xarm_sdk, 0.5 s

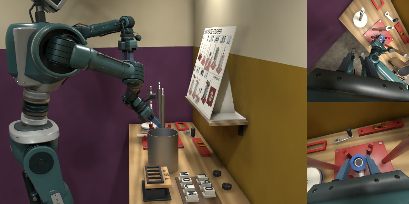R 563 31 882, 66 -25 -71, -36 -93 0, 47. L 469 198 1172, 0 0 -100, 20 -98 0, 40. Base. Camera -196 -1382 1326, 45 87 -20, 89 -46 -1
right.set_servo_cartesian([563.5, 30.8, 881.6, -180.0, -45.0, -20.9])
right.set_gripper_position(361)
left.set_servo_cartesian([469.4, 198.3, 1171.6, 179.8, 0.1, 11.3])
left.set_gripper_position(310)
base.move(0.0, 0.0, 0.0)

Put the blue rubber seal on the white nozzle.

right.set_servo_cartesian([563.4, 30.6, 871.6, -180.0, -45.0, -20.9])
right.set_gripper_position(284)
base.move(-0.1, 0.3, 0.0)
